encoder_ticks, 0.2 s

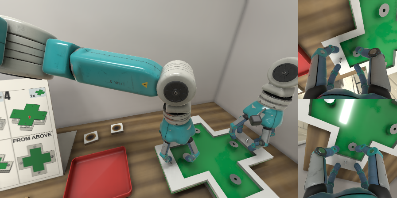R joints 70 29 -88 60 -86 64 -150, 522 -152 89, -7 10 -99, 97 22 -5, 55, tips 0 -34 123, 34 0 123, 0 34 123, -35 0 124. L joints 57 24 -76 94 -124 76 54, 400 41 91, 9 -11 -99, 89 -44 13, 55, tips 0 35 123, 35 0 123, 0 -34 123, -35 0 123. Torso joints 601. Base. Head 22 31. Camera 160 33 398, 79 31 -52, 37 -93 0
2848,2374,1044,2727,1068,2782,339,55,0,-34,123,34,0,123,0,34,123,-35,0,124,2693,2324,1186,3112,637,2912,2658,55,0,35,123,35,0,123,0,-34,123,-35,0,123,601,0,0,2048,2293,2405

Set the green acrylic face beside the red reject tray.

2831,2385,1066,2685,1106,2794,357,56,0,-35,123,35,0,123,0,35,123,-34,0,123,2713,2373,1137,3160,642,2851,2429,56,0,34,123,35,0,123,0,-34,123,-35,0,123,601,0,0,2048,2293,2405
